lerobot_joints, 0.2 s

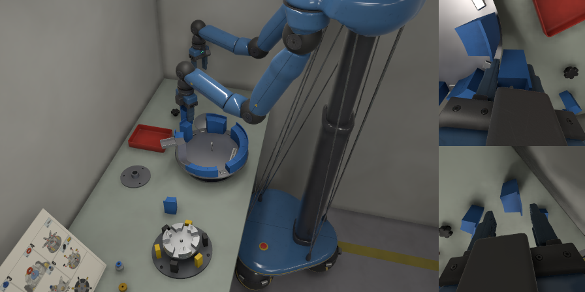R joints 16 24 75 0 -100 18, 562 -356 133, 0 0 -100, -57 -82 0, 56. L joints -20 15 92 0 -107 71, 500 59 154, 1 -1 -100, 78 -63 1, 39. Torso joints 842. Base. Camera 84 1276 1159, 16 -72 -68, -97 -23 2
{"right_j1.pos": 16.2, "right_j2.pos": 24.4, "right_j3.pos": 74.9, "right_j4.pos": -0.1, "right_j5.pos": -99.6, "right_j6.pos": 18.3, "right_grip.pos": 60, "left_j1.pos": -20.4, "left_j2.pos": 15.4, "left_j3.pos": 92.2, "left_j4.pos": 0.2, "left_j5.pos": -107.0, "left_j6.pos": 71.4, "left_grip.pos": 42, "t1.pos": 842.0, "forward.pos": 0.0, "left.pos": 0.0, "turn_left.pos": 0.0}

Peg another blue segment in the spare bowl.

{"right_j1.pos": 16.2, "right_j2.pos": 24.3, "right_j3.pos": 75.1, "right_j4.pos": -0.1, "right_j5.pos": -99.7, "right_j6.pos": 18.2, "right_grip.pos": 60, "left_j1.pos": -20.5, "left_j2.pos": 14.9, "left_j3.pos": 89.4, "left_j4.pos": 0.1, "left_j5.pos": -104.2, "left_j6.pos": 71.6, "left_grip.pos": 32, "t1.pos": 842.1, "forward.pos": 0.0, "left.pos": 0.1, "turn_left.pos": 0.0}
